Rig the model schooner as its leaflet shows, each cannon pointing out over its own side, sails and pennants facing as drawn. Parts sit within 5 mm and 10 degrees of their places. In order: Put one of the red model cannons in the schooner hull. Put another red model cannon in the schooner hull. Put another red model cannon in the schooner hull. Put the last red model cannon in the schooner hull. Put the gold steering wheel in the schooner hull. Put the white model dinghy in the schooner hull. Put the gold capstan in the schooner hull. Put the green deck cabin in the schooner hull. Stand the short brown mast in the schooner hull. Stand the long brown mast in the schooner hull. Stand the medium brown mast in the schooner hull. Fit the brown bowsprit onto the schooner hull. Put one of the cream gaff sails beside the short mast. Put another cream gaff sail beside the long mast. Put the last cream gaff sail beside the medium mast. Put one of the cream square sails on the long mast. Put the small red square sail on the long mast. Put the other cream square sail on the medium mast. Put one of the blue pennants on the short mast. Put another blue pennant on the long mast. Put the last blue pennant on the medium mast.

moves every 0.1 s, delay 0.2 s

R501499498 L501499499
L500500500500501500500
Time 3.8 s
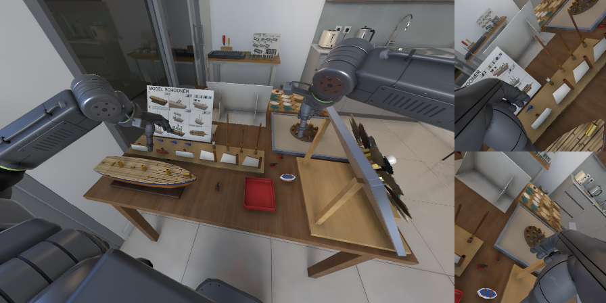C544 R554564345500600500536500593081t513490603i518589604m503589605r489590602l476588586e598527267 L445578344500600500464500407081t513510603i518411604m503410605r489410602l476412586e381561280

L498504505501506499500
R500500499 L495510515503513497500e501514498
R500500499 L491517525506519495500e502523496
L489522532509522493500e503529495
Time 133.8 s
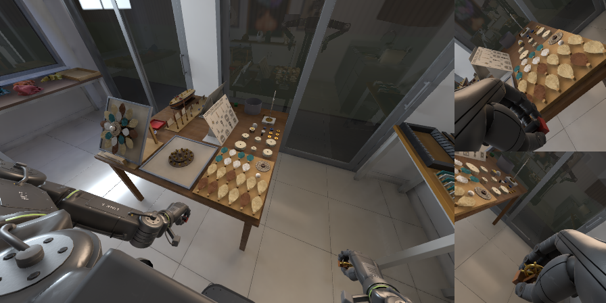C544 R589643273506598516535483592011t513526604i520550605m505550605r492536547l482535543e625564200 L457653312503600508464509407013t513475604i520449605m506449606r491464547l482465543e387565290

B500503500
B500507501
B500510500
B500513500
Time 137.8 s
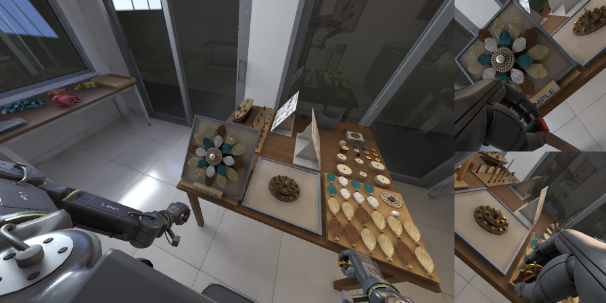C544 R588643273506598516535483592011t513526604i520550606m505550605r492536547l482535543e625564200 L456653312503600508464509407013t514475604i520449606m506450605r491464547l482465543e386565291

B499567500
B499565500
B499564501
B499563501
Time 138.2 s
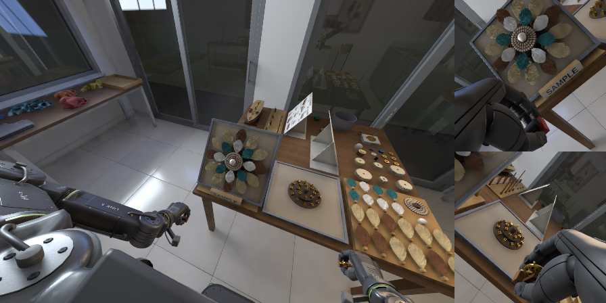C544 R589643273506598516535483592011t514526604i520550606m505550605r492536547l482535543e625564200 L456653312503600508464509407013t514475604i520449606m506450605r491464547l482465543e386565291

B499562500
Rt501517495 B499560500
Lt501484495 B499559500
B500557500
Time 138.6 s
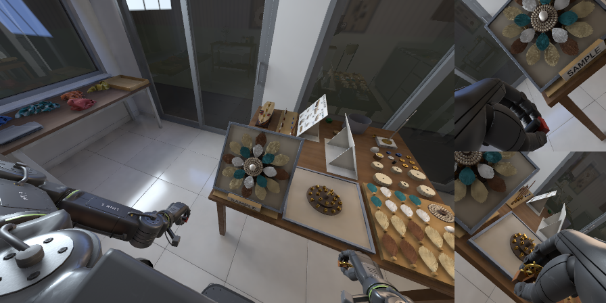C544 R588643273506598516535483592011t514526604i520550606m505550605r492536547l482535543e625564200 L456653312503600508464509407013t514475604i520449606m506450605r491464547l482465543e386565291

B500554500
B499552501
B499551501
B499548500
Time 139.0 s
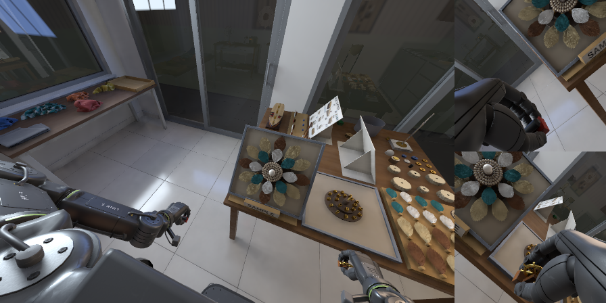C544 R589643273506598516535483592011t513526605i520550606m505550605r492536547l482535543e625564200 L457653312503600508464509407013t514475604i520449606m506450605r491464547l482465543e387565291

B499545500
B499543500
B500541500
Rt500517494i499491497m500493497 B500538500
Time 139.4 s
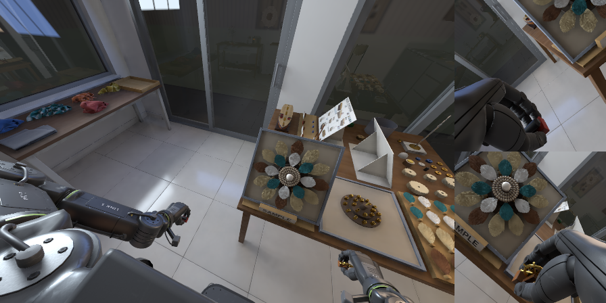C544 R589643273506598516535483592011t513526605i520550606m505550605r492536547l482535543e625564200 L456653312503600508464509407013t514475604i520449606m506450605r491464547l482465543e387565291

B499535500
B499532500
B500529500
B500526501
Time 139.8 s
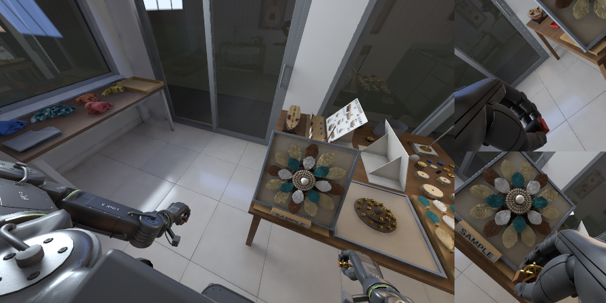C544 R589643273506598516535483592011t512526605i520550606m506550605r492536547l482535543e625564200 L456653312503600508464508407013t514475604i520449606m506450605r491464547l482465543e386565290

B499524501
B499521500
Lt500484495 B500517500
B500514500
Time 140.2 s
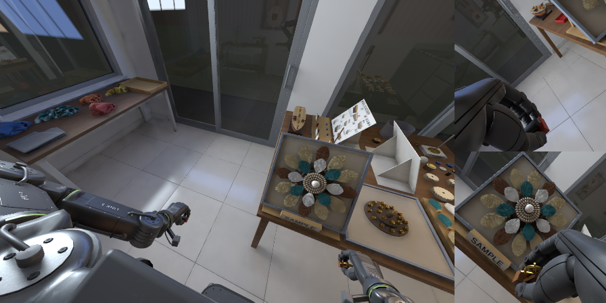C544 R589643273506598516535483592011t512526605i520550606m506550605r492536547l482535543e625564200 L456653312503600508464509407013t514475604i520449606m506450605r491464547l482465543e386565291

B500511500
B500508500
Rt503517494m499492496
B500502499
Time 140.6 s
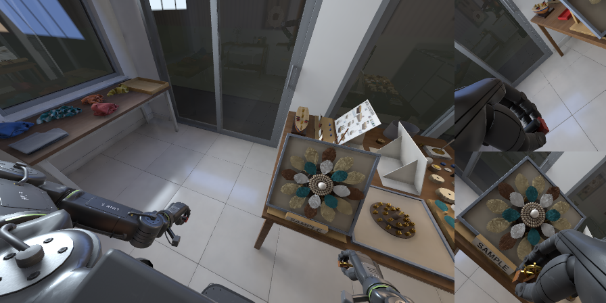C544 R589643273506598516535483592011t512526605i520550606m506550605r492536547l482535543e625564200 L456653312503600508464509407013t513475604i520449605m506449605r491464547l482465543e387565291

B500504496
B500508491
B500513486
B501518480
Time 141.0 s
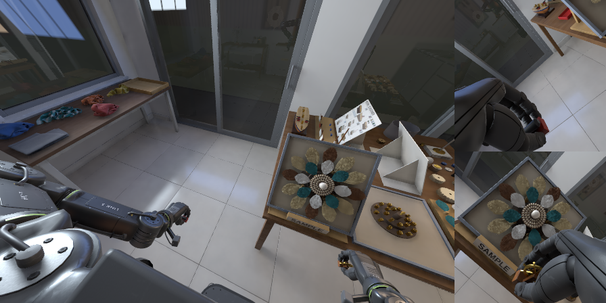C544 R588643273506598516535483592011t513526605i520550606m505550605r492536547l482535543e624564200 L456653313503600508464509407013t513475604i520450605m506449606r491464547l482465543e386565291

B501523475
B501528469
B501532464
B501537459
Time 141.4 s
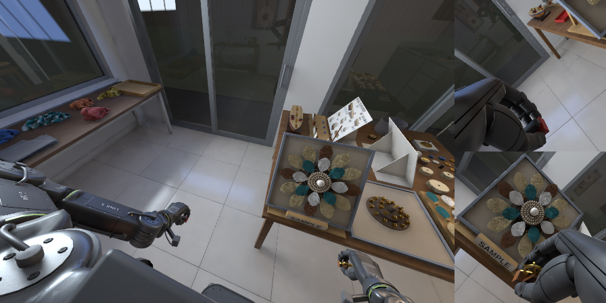C544 R588643273506598516535483592011t513526605i520550606m505550605r492536547l482535543e624564200 L456653313503600508464509407013t513475604i520450605m506449606r491464547l482465543e386565291

B502541455
B503545451
B503548447
B503552442
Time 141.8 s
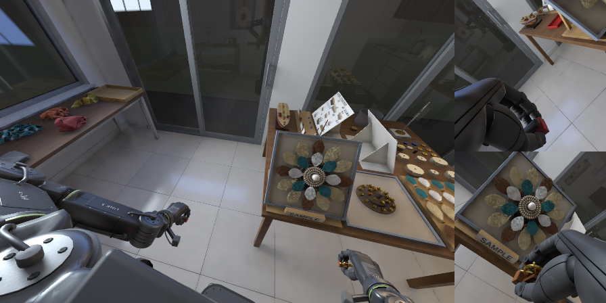C544 R588643273506598516535483592011t513526605i520550606m505550605r492536547l482535543e624564201 L456653313503600508464509407013t513475604i520450605m506449606r491464547l482465543e385565291

B503555439
B504558436
B504561433
B504563431
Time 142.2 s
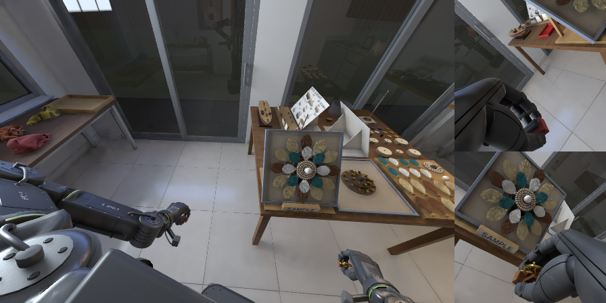C544 R588643273506598516535483592011t513526605i520550606m505550605r492536547l482535543e624564200 L456653313503600508464509407013t513475604i520450605m506449606r491464547l482465543e386565291

B504564429
B505566427
B505567426
B505568425
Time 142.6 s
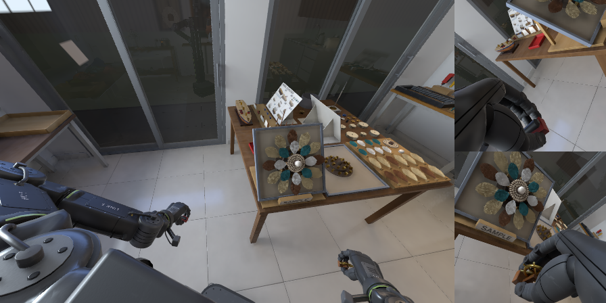C544 R589643273506598516535482592011t513526605i520550606m505550605r492536547l482535543e625564201 L456653313503600508464509407013t513475604i520450605m506449606r491464547l482465543e386565291

Lt502484495 B505568425
B505568425
B505568425
B505567426
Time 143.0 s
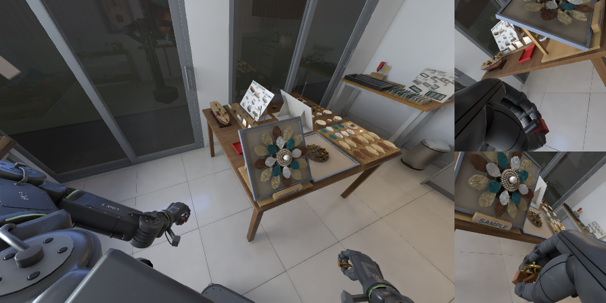C544 R589643273506598516535482592011t513526605i520550606m505550605r492536547l482535543e625564201 L456653313503600508464509407013t513475604i520450605m506449605r491464547l482465543e386565291

B505566428
B505564429
B505562431
Rt501517494m500493497 B504560434
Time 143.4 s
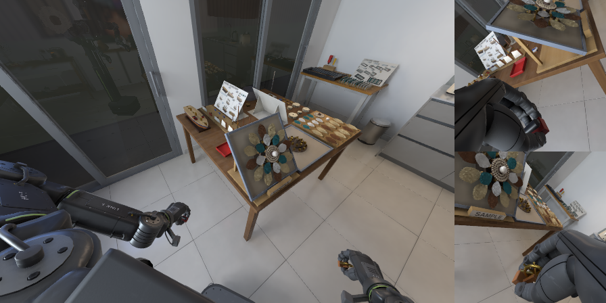C544 R589643273506598516535482592011t513526605i520550606m505550605r492536547l482535543e625564200 L456653313503600508464509407013t513475604i520449605m506449605r491464547l482465543e387565291

B504557437
B503554440
B503551443
B503548447
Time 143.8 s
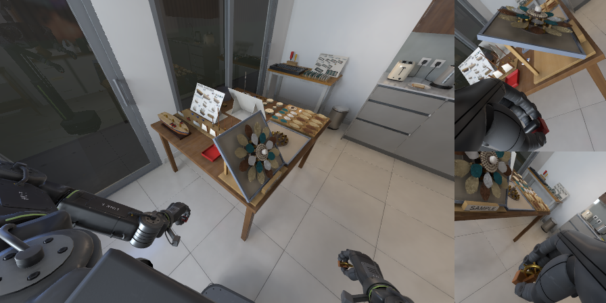C544 R589643273506598516535483592011t513526605i520550606m506550605r492536547l482535543e622564198 L456653313503600508464509407013t513475604i520449605m506449605r491464547l482465543e386565295

B502544451
B502540456
B502536461
B501532465
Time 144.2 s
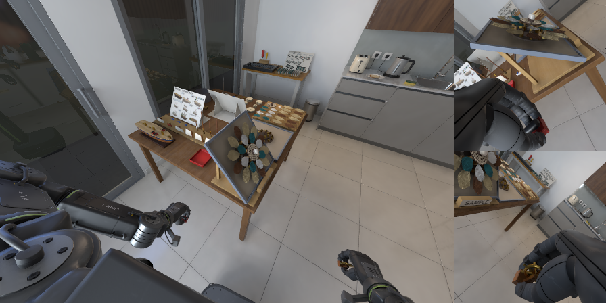C544 R589643273506598516535483592011t513526604i520550606m506550605r492536547l482535543e625564200 L457653312503600508464509407013t513475604i520449605m506449605r491464547l482465543e387565291

B501527470
B501522476
B500517482
B500512487
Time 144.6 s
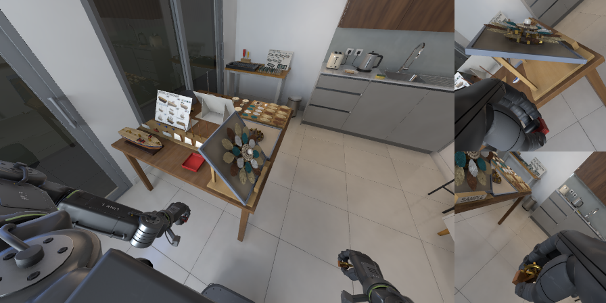C544 R589643273506598516535483592011t513526604i520550606m506550605r492536547l482535543e625564200 L457653312503600508464509407013t513475604i520449605m506449605r491464547l482465543e387565291

Rt503517494m499492497 B500507492
B500503497
B500504500
B500510500
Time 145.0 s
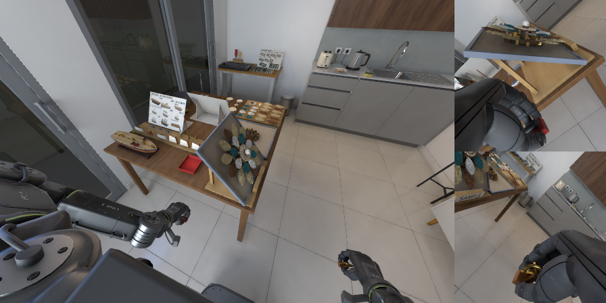C544 R589643273506598516535483592011t513526604i520550606m506550605r492536547l482535543e625564200 L457653312503600508464509407013t513475604i520449605m506449605r491464547l482465543e387565291

B500517500
B500523500
B501529500
B501535500
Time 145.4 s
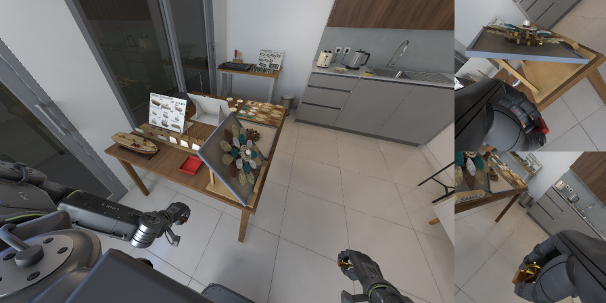C544 R588643273506598516535483592011t513526605i520550606m506550606r492536547l482535543e623564201 L456653313503600508464509407013t513475604i520449605m506449605r491464547l482465543e384565291

B501540500
B501545499
B501549499
B500554500
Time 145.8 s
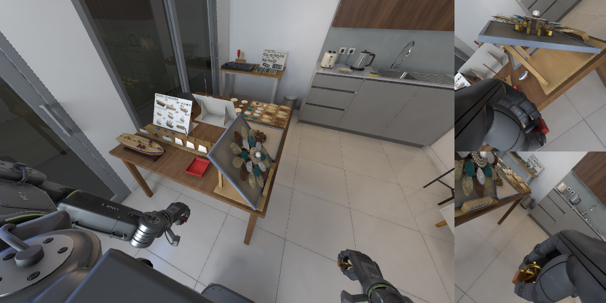C544 R588643273506598516535483592011t513526605i520550606m506550606r492536547l482535543e624564200 L456653313503600508464509407013t513475604i520449605m506449605r491464547l482465543e386565291

B500557500
B501560500
B502563500
B501565499
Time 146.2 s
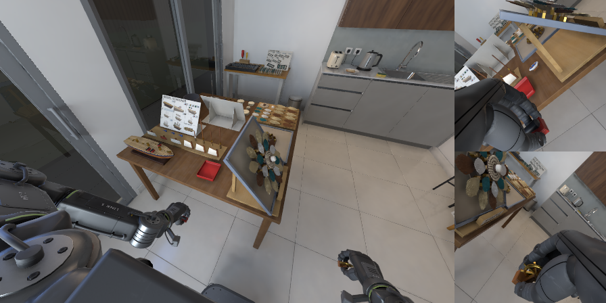C544 R588643273506598516535483592011t513526605i520550606m506550606r492536547l482535543e624564200 L456653312503600508464509407013t513475604i520449605m506449605r491464547l482465543e385565291

B501566499
B501567500
B501567500
B501566499
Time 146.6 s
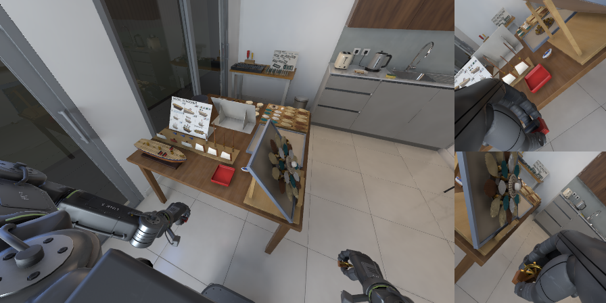C544 R588643273506598516535483592011t513526605i520550606m506550606r492536547l482535543e625564200 L456653312503600508464508407013t513475604i520449605m506449605r491464547l482465543e386565291

B501564499
B501562500
B501560500
B501558500
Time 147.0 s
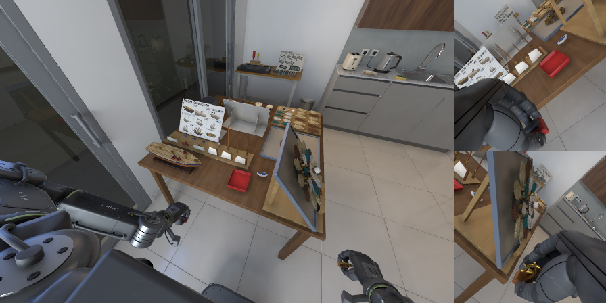C544 R589643273506598516535483592011t513526605i520550606m506550606r492536547l482535543e625564200 L456653312503600508464509407013t513475604i520449605m506449605r491464547l482465543e387565291

B501554500
B501549500
Lt503484495 B501545499
B501540499
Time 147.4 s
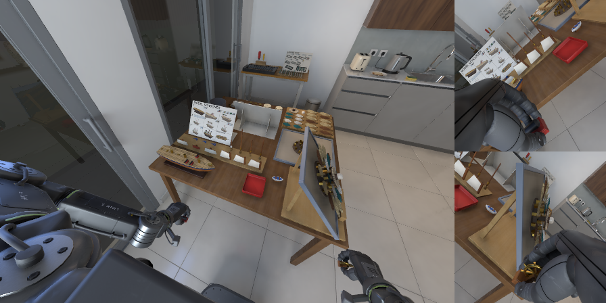C544 R589643273506598516535483592011t513526605i520550606m506550606r492536547l482535543e625564200 L457653312503600508464509407013t513475604i520449605m506449605r491464547l482465543e387565290

B501534500
B500529500
B500523500
B500517500
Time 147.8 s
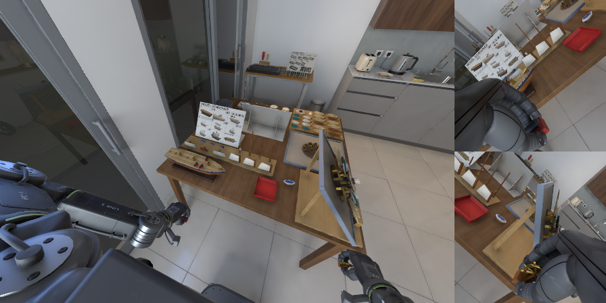C544 R589643273507598516535483592011t513526605i520550606m506550606r492536547l482535543e626564200 L457653312503600508464509407013t514475604i520449606m506450605r491464547l482465543e387565290

B500510500
hold
hold
hold
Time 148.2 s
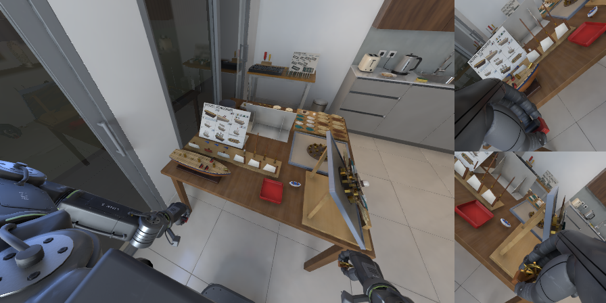C544 R589643273507598516535483592011t513526605i520550606m506550606r492536547l482535543e626564199 L457653312503600508464509407013t514475604i520449606m506450605r491464547l482465543e387565290

hold
hold
hold
R498496509500498500500 L508494503500504500500
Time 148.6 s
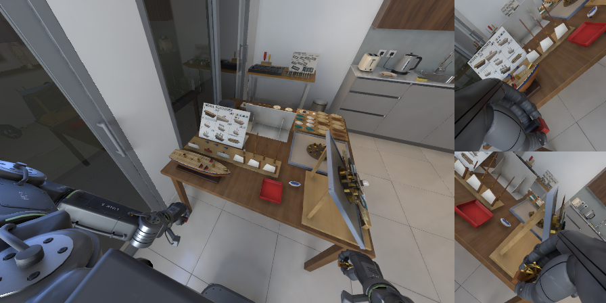C544 R588643273506598516535483592011t513526605i520550606m506550606r492536547l482535543e624564200 L456653313503600508464509407013t514475604i520449606m506450605r491464547l482465543e385565291

R498493521500496500500 L520487507500509500500
R498488536500494500500 L534478514500515501500t501484495
R497485548500492500500 L543473519500519501500
R497482554500491500500t501516494 L548468522500522501500
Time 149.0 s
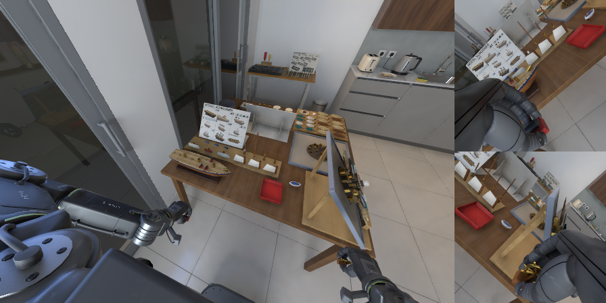C544 R588642276506598516533483593011t513526605i520550606m506550606r492536547l482535543e625564202 L459651314503600508460509409013t514475604i520449606m506450605r491464547l482465543e387565292

R496481554501491500500 L550466522500523501500
R496483545501493500500e501494533 L548464521500524500500
R496487533501494500500 L546465520500524500500
R497492519 L544465520500524500500
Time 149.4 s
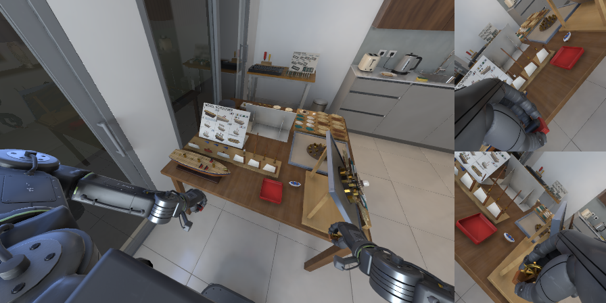C544 R587637293504599516524483596011t513526604i520550606m506550606r492536547l482535543e626564213 L474642320503600507440507421013t514475604i520449605m506450605r491464547l482465543e391564299

L543466518500523501500
R500498501 L541468516500523501500
L540471514500523501500
L538474512500524501500
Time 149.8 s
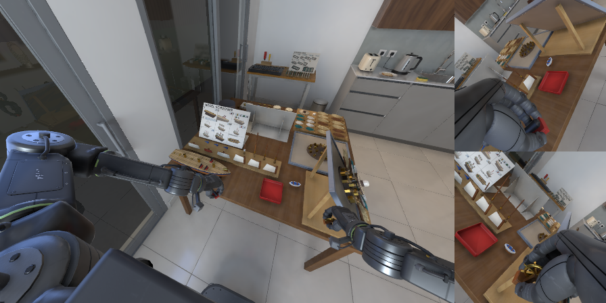C544 R586634301503599517519483597011t513526604i520550606m506550606r492536547l482535543e626562219 L488632327504600505422506438013t514475604i520449605m506450605r491464547l482465543e400558308

L537476510500524500500
L536479508500523500500e536473519
L536481506500523500500e540477518
L535484503500523501500e537489516
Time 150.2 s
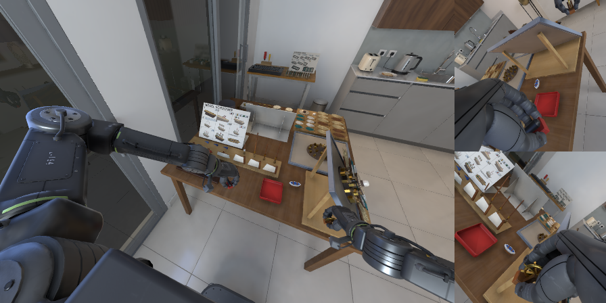C544 R586634302503598517519482597011t513526604i520550606m506550606r492536547l482535543e626562219 L503621332503600504406505466013t514475604i520449605m506450605r491464547l482465543e411549317

L534487501500523501500e533498514
L533491499500524501500
L533493497500524500500
L534496495500524500500
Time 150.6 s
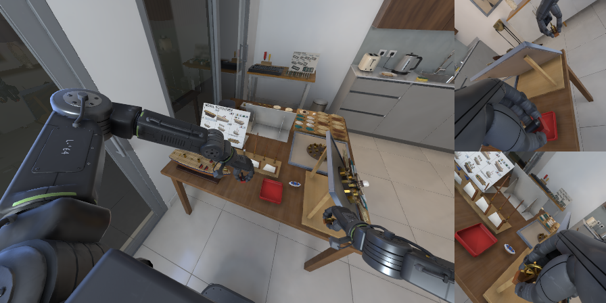C544 R586634302503598517519482597011t513526604i520550606m506550606r492536547l482535543e626563219 L515616334503600503400503492013t514475604i520449605m506450605r491464547l482465543e423544322

L535499493500524500500t500484495i499508497m499507497
L535502491500524500500
L535504490500524500500
L535507489500523501500
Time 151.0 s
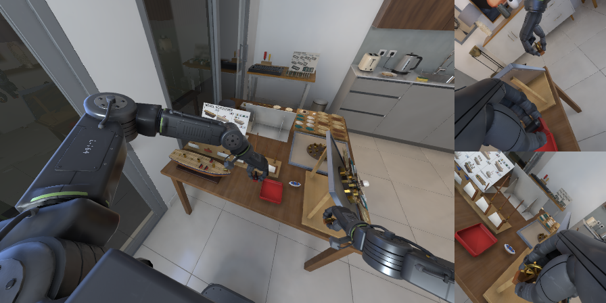C544 R586634302503598517519482597011t513526604i520550606m506550606r492536547l482535543e626562219 L527614333502600502402502521013t513475604i520450605m505450605r491464547l482465543e435548326

L536510489500523501500e548519502
L537512488500523501500e552520499
L538512488500523500500e556519496
L538512488500523500500e558519492
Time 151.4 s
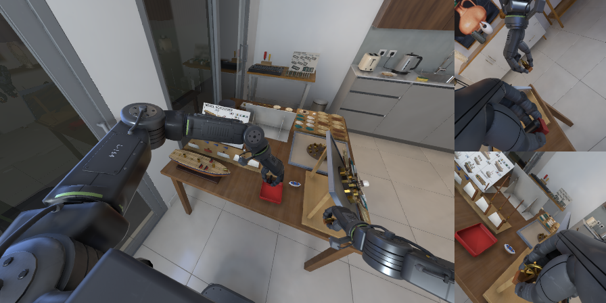C544 R586634301503598517519482597011t513526604i520550606m506550606r492536547l482535543e625562219 L540617330501600501412501547013t512475604i521450605m505449605r491464547l482465543e449555328

L537511489500522500500
L531510490500518500500
L523507492500514500500
L513504494
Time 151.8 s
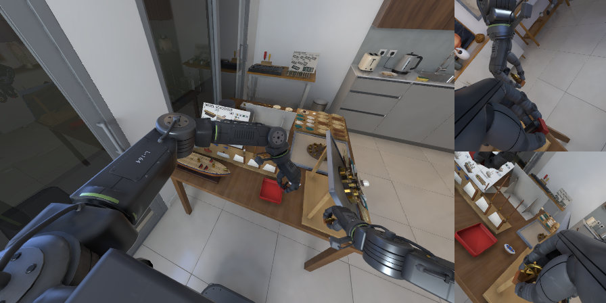C544 R586633301503598517519482597011t513526604i520550606m506550606r492536547l482535543e625562219 L553621326500600500428500569013t512475604i521450605m505449605r491464547l482465543e468561326

hold
hold
hold
L499499499501500500500
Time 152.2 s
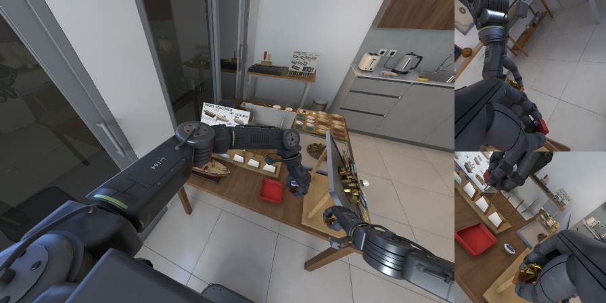C544 R586633302503598517519482597011t513526604i520550606m506550606r492536547l482535543e625562219 L559623324500600499437501578013t512475604i521450605m505449605r491464547l482465543e477564322

L499499499
hold
Lt502484495
hold
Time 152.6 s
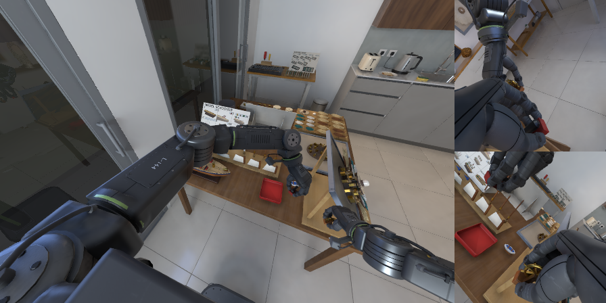C544 R586633301503598517519482597011t513526604i520550606m506550606r492536547l482535543e625562219 L560623324500600500437500578013t512475604i521450605m505449605r491464547l482465543e478564322

R498500499 L497499500
L497499500
hold
hold
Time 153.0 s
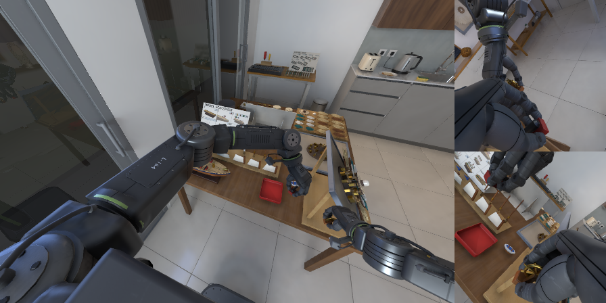C544 R586633301503598517519482597011t513526604i520550606m506550606r492536547l482535543e625562219 L559623324500600500437500578013t512475604i521450605m505449605r491464547l482465543e478564322

hold
B502501501
B507504506
B514509512
B521514519
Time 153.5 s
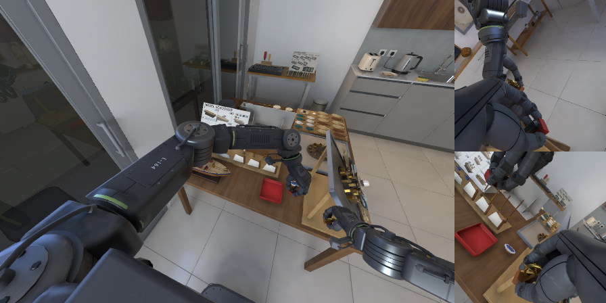C544 R586634301503598517519482597011t513526604i520550606m506550606r492536547l482535543e625562220 L559623325500600500437500578013t512475604i521450605m505449605r491464547l482465543e477564323

B528519525
B534523530
B539526535
Lt503484495i498508497 B543529539
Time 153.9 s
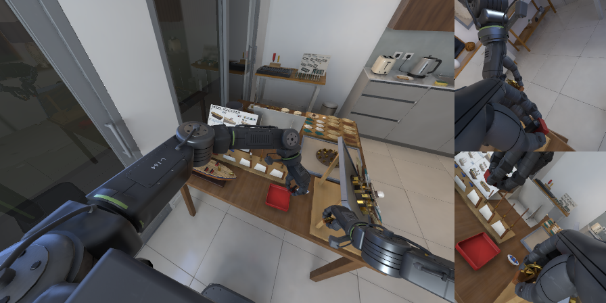C544 R585634303503598518519482597011t513526604i520550606m506550606r492536547l482535543e624563222 L559623326500600500437500578013t512475604i521450605m505449605r491464547l482465543e477564324

B547532542
B550534544
L497499500 B551535546
B551536546
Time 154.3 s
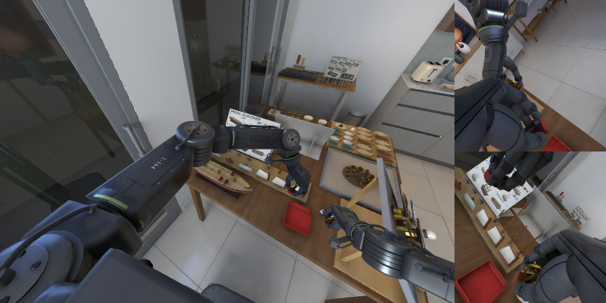C544 R586634302503598517519482597011t513526604i520550606m506550606r492536547l482535543e625562220 L559623325500600500437500578013t513475604i521450605m505449605r491464547l482465543e477564323

B551535546
B549534544
Rt503516495i498490496 B546532542
B543529538
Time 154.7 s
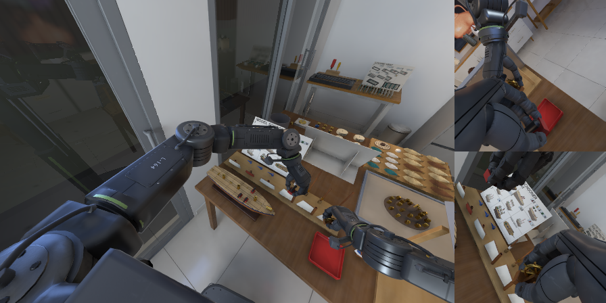C544 R586634301503598517519483597011t513526604i520550606m506550606r492536547l482535543e625562219 L559623324500600500437500578013t513475604i520450605m505449605r491464547l482465543e477564322

B539526534
B533523530
B527518525
B520513518
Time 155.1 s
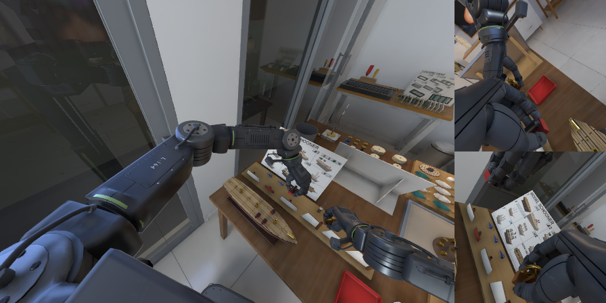C544 R586634301503598517519483597011t514526605i520549605m506550605r492536547l482535543e625562218 L559623324500600500437500578013t513475604i520450605m505449605r491464547l482465543e477564322

B513509512
B506504505
hold
hold
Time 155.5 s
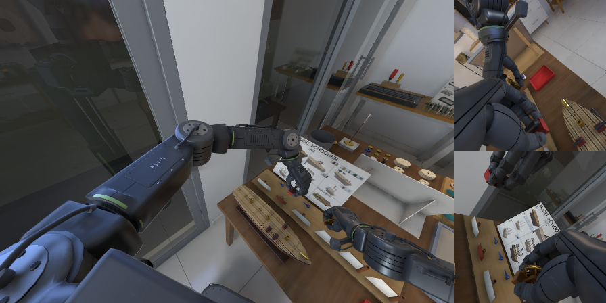C544 R586634300503598517519483597011t514526605i520549605m505549605r492536547l482535543e626562217 L559623324500600500437500578013t513475604i520450605m505449605r491464547l482465543e478564321

hold
hold
hold
Rt501517494i498492497
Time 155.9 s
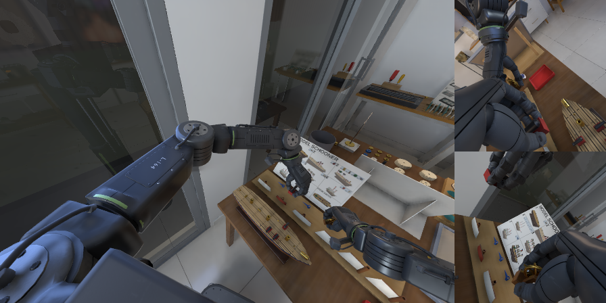C544 R586634301503598517519482597011t514526605i520549605m505549605r492536547l482535543e625562220 L559623325500600500437500578013t513475604i520450605m505449605r491464547l482465543e477564323

Lt501484495
hold
hold
hold
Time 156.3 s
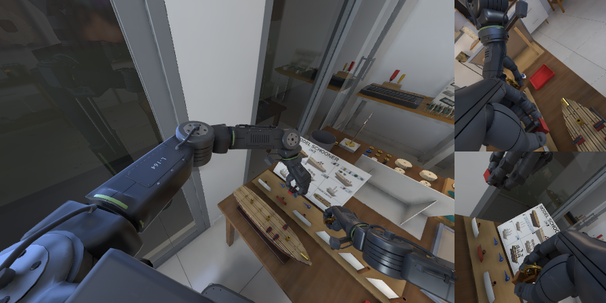C544 R586634301503598517519482597011t513526604i520549605m505550605r492536547l482535543e625562219 L559623324500600500437500578013t513475604i520450605m505449605r491464547l482465543e478564322

hold
hold
R498501499 L498501499
R499506499e500507501 L498506499e502508499
